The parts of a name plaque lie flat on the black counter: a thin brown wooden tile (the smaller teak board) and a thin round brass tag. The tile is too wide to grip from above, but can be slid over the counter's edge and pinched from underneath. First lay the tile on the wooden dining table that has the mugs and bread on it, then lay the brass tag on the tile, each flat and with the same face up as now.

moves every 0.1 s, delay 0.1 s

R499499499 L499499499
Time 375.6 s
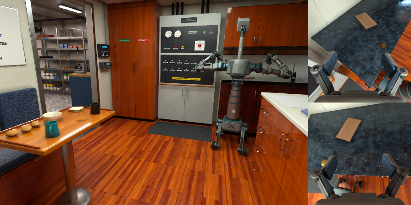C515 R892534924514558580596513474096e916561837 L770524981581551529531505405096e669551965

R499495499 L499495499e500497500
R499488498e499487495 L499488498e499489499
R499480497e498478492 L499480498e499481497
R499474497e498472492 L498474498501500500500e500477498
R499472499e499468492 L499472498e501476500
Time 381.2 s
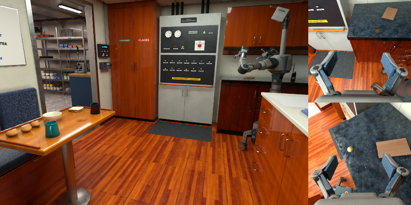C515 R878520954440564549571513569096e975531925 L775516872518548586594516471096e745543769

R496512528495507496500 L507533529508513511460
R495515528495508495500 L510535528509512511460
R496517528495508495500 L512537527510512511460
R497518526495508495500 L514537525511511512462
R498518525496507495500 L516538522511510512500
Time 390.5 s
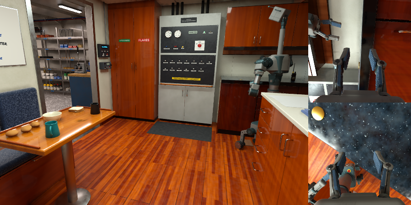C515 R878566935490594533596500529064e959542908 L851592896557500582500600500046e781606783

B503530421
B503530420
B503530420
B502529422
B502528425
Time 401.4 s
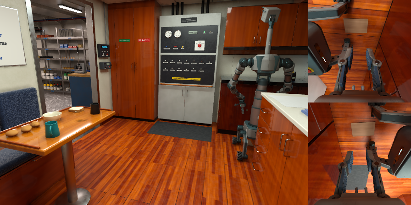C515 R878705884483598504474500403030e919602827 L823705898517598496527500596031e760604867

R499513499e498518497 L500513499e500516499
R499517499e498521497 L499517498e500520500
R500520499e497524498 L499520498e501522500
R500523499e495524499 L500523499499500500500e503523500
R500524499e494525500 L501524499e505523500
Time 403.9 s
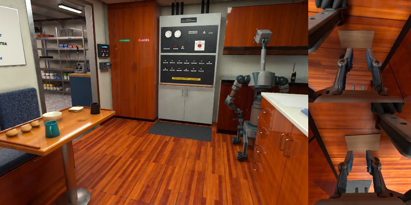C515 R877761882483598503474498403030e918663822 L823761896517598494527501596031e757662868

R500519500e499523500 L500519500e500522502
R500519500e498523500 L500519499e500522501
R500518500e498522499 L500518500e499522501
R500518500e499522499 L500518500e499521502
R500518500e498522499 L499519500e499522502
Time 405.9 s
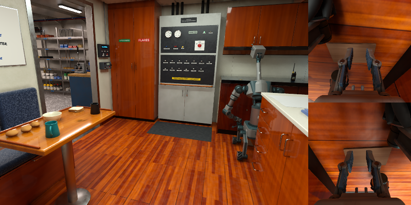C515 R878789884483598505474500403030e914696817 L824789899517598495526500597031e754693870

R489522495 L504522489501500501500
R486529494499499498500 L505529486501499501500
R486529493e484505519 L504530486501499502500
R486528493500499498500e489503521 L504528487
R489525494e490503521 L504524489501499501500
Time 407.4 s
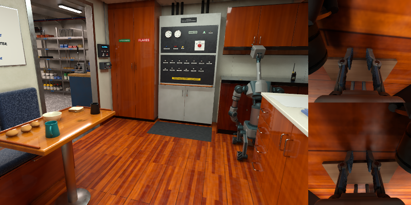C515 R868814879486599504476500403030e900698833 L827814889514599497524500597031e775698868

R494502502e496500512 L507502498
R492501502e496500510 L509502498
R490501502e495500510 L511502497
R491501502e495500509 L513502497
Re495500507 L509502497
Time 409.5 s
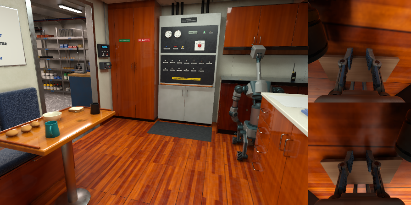C515 R866812880489599503476500403030e902698834 L829811889511599497524500597031e774698866

hold
hold
hold
hold
R490493504 L511494499
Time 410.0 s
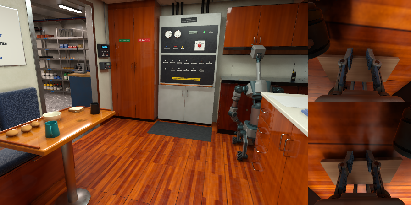C515 R866810880489599503476500403030e903698833 L829810889511599497524500597031e773698866

R491487507502500503500e493493499 L512487502500500497500e505493500
R491480508e489484499 L513479503501500497500e507484499
R491472508e490479498 L513472503e506478497
R490469504502500503500e492479493 L511469499500500496500e501478495
R489472503e491479495 L511472498e503478496
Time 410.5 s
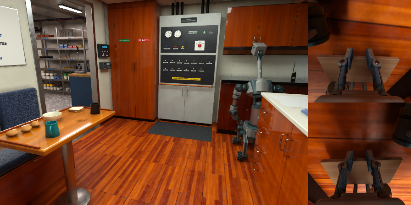C515 R867800883489599504476502403030e901690830 L830800892512599499524498597031e773690865

R489475501e489479498 L510475496e506478496
R489476501e488479499 L511476495e507478496
R489477500500500503500e488479499 L510476495e508478497
R489477499e488478499 L510477494e508478496
R488479497e488478500 L510478492498500497500e510478496
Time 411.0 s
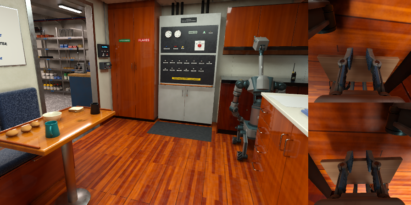C515 R866788882489599504476501403030e897678828 L830788891512599499524498597031e774678863

R488484497500500503500e486477505 L510483492e515478497
R488492496499500503500e487485506 L509491491e514486497
L509496492e508496498
R490498500 L511498495499501497500e504502499
hold
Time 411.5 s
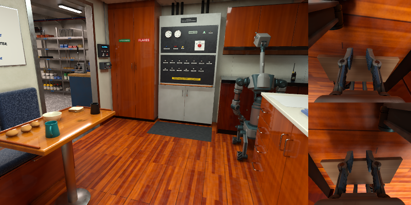C515 R866785880489599502476499403030e894672829 L829785888511599497524500597031e778672861

L511495499500500497500
R490494504 L511494499
R490485504 L511484498
R491473504e516500486 L512472499
R491465504e521499485 L512465499
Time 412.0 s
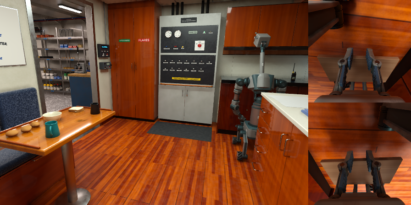C515 R866780880490599502476500403030e898672825 L829780889511599498524500597031e772672860

R490463504e519498486 L511463499
R490462504e516498488 L511462499
R490462504e514498490 L511462499
R490463503e512498491 L511463498
R490463504e510498493 L511463498
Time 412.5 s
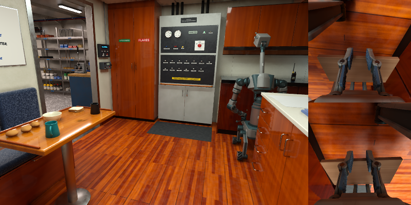C515 R866762881490599502476500403030e908671818 L830762890511599498524499597031e761671858

R490463504e509498494 L511463499
R490463504 L510462498
R490463503 L510462498
R490462503 L511463498
R490464503 L510465498
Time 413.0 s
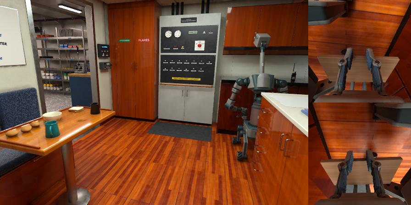C515 R866743882490599502476500403030e913670814 L830743891510599498524499597031e754669858

R490468503 L510467498
R491478502 L510477497
R490489502
hold
hold
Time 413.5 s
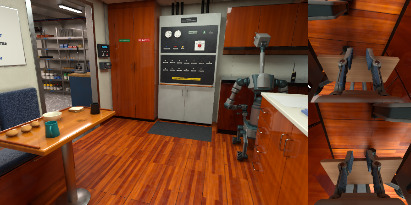C515 R866735882490599502476500403030e914670814 L830735891511599498524499597031e752668859

hold
R490495502 L510494497
R490492503e496496500 L511491498e503496501
R491487503e494492499 L511487498e503491502
R490483503502500504500e493489498 L510484497e503487502
R489482502e493486498 L510482496e503485501
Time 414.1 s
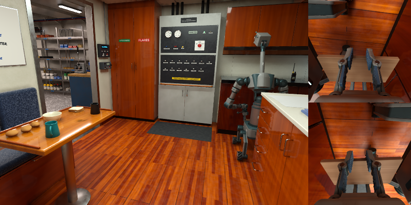C515 R866731883490599503476500403030e913666814 L830731892511599498524499597031e753665860

R490479502502500503500e493483499 L510478497e503481500
R490475502e493480499 L510475496e503479500
R490472502e493479498 L510472496500501496500e502478501
R490470501e494479498 L510470496e502478502
R490472501e495480499 L510472496e502478501
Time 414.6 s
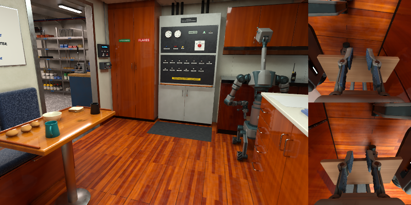C515 R867719884490599504476501403030e911655813 L830719892511599499524498597031e752653861

R490476501e494480499 L510475495e503479500
R490478501e494480499 L510477495e504479499
R490477501e495479500 L510477495e504479499
R490476501e495479500 L510476495e503479500
R489475500e495480500 L510475495e503479500
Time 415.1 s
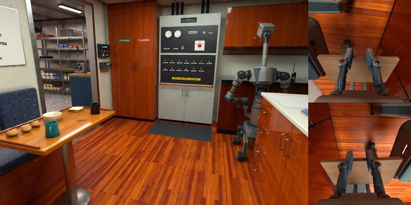C515 R867707884490599504476501403030e910644812 L830707892511599499524498597031e752641861

R489477500e495480500 L510476495e503479499
R490477501e495480500 L510476495e503479499
R490477501e495480500 L510477495e504479499
R490475501e495480500 L510476495e503479499
R490476500e495480500 L510476494e503479499
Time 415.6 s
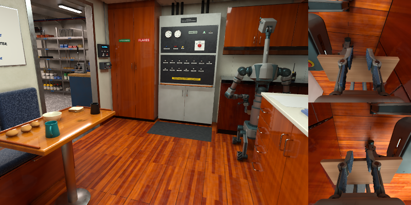C515 R867696884490599504476501403030e909632811 L830696892511599499524498597031e752629861

R490477500e495480500 L510477494e503479499
R490478500e495480500 L510477495e504479499
R490476501e495480500 L510475495e503479499
R490476501e496480500 L510476495e503479500
R489477501e496480501 L509477495e504480500
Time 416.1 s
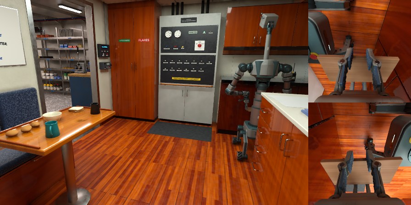C515 R866685883490599504476501403030e909621811 L830685892511599499524498597031e752617861

R489478500e495480500 L510477495e504480499
R490476500e495480500 L510476495498501496500e504479499
R490476500e496479500 L510476495e504479499
R490476501e496479500 L510476495e504479500
R490478501e495480500 L510477495499500497500e504479500
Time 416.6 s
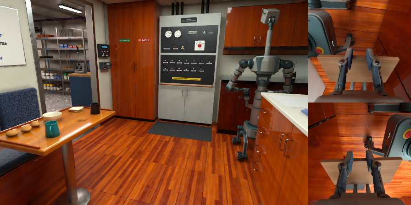C515 R866674883490599503476501403030e908609811 L830674892511599498524499597031e753605860

R490477501501500504500e495480500 L510476495e504480500
R490476500e496480500 L510476494e503480499
R490476500e496480500 L510476494e503480499
R489477500e496480501 L509477495e503480499
R489477500e495480501 L509476495e503480499
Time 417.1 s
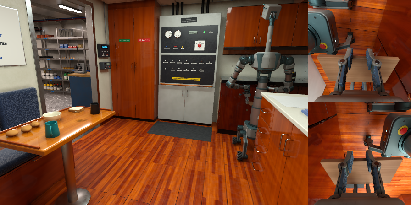C515 R866663883490599503476500403030e908598810 L830663892511599498524499597031e753593860

R490476501e495480501 L510476495e503479500
R490477501e495480501 L510476495e503479500
R490477501e496480501 L510476495e503480500
R490477500e496480501 L510477495e503480499
R490476500e495480501 L510477495e503480500
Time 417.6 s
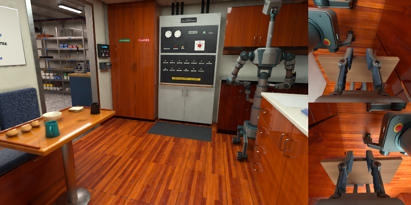C515 R866652883490599503476500403030e907587810 L830652891511599498524499597031e753582861

R490478501e495480501 L510477495e503480500
R490480501e495480502 L510479495e504480500
R490483501e494482502 L510483495e504483499
R490487501500500503500e494488501 L510487495e504488499
R490491501e495495501 L510490495e503494500
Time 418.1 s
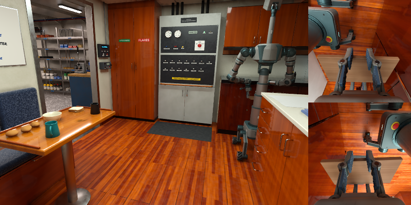C515 R866644883490599502476500403030e906577810 L830644891511599498524499597031e753571861

R490493501
L510495496499501496500
hold
hold
R492484501e510496504 L512483495
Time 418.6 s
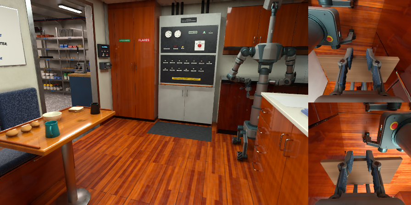C515 R866643883490599502476499403030e906576810 L830643891511599498524500597031e753571861

R494472501e517494505 L514471495
R495466501 L515466496
R495466500501501504500 L515466496
R495466501 L515465496499502497500
R495466501e511495506 L515465496
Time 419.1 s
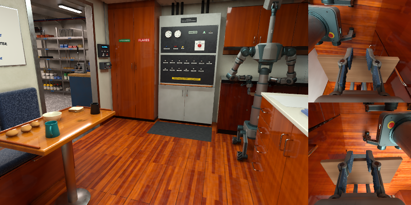C515 R868628882490599503475500403030e913574811 L832628891510599498525499597031e752569864

R495466501e516493510 L515465496
R495466500e513494509 L515466495
R495466500501500504500 L514466495
R495466500e509494509 L514465495
R495466501501501504500e514491513 L514465496498502496500
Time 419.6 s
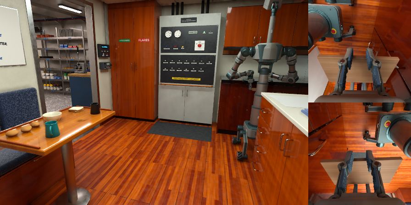C515 R871611882490599503474500403030e921570815 L835611891510599498525499597031e754568868

R496467501e510493512 L515466496
R496467501e508494512 L515466495
R495466500e512490515 L514465495499501496500
R495466500e510490515 L514465495e510491518
R495467500e510489515 L514466495e507484527
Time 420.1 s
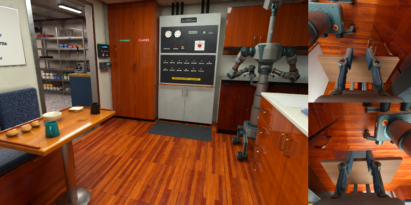C515 R874594882490599503473500404030e928565822 L838595891510599498526499597031e759565875

R496467501501501504500e512487517 L515467496498502496500e507480531
R498468503e514484518 L516468498e509478531
R503473507e515482516 L521471501e513476531
R507478511e513484511 L526477505499502496500e516474529
R511486514 L529485509e519477525
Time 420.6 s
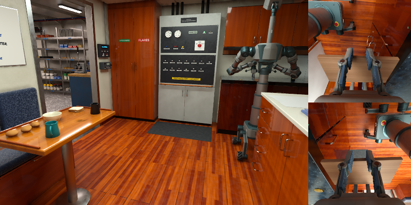C515 R879581884490599503472500404030e937556830 L844581894510599498527499596031e763552892

R513493516501501504500 L531492511e519480520
R513498517 L532496512e520483516
R513499518 L531498513e521488510
R513500518 L531499513
R513500518 L531498513499501496500
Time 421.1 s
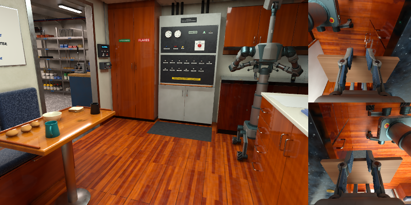C515 R892580893489599503471499404030e942551830 L856580904510599497528500596031e773544900

R513501518502501503500 L531498512
R513500518 L531499512500501495500
R513500518 L531499512500501495500
R512500518 L531499512
R512500518 L531498513500501496500
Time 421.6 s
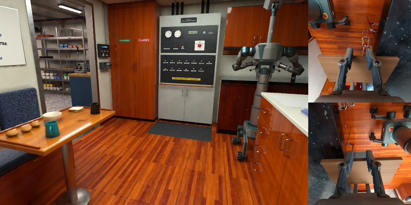C515 R904582903489599503470499405030e945547832 L869582913510599496529501596031e785541901

R512500518 L530498513
R512500518502501503500 L530498512500501496500
R512500518 L531498512
R512500519 L531498512500501496500
R512500519 L530498512
